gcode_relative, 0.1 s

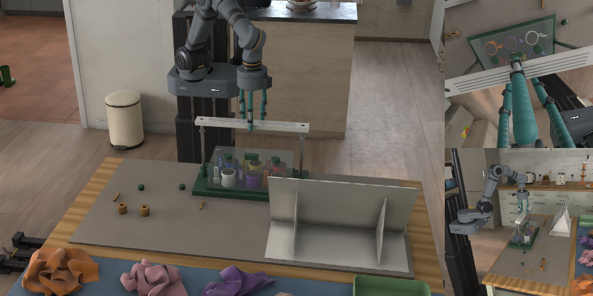R 440 293 261, 0 0 -100, 50 -86 0, 57. Base. Camera 2205 544 1141, -86 -17 -48, -19 98 -2

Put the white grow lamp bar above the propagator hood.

G91 G1 X0.1 Y0.0 Z-1.3 A0.0 B0.0 C0.0 S47.5
